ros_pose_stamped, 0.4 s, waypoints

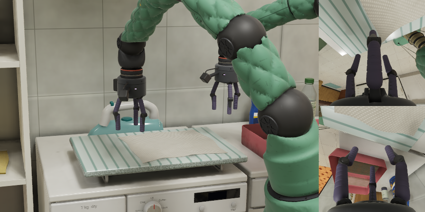R 608 66 172, 0 0 -100, 64 77 0, 69. L 504 408 165, -1 0 -100, 1 -100 0, 69. Camera -949 758 592, 93 -28 -24, -28 -96 1
right_pose: {position: {x: 0.6081, y: 0.0658, z: 0.1715}, orientation: {x: -0.341, y: -0.940, z: 0.000, w: 0.001}}
right_gripper: {position: 0.0686}
left_pose: {position: {x: 0.5036, y: 0.4084, z: 0.1649}, orientation: {x: 1.000, y: 0.003, z: -0.003, w: 0.002}}
left_gripper: {position: 0.0692}

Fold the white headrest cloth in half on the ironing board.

right_pose: {position: {x: 0.6181, y: 0.0963, z: 0.1146}, orientation: {x: -0.482, y: -0.876, z: 0.001, w: -0.001}}
right_gripper: {position: 0.0611}
left_pose: {position: {x: 0.5837, y: 0.4065, z: 0.1161}, orientation: {x: 1.000, y: 0.004, z: 0.001, w: 0.001}}
left_gripper: {position: 0.0616}
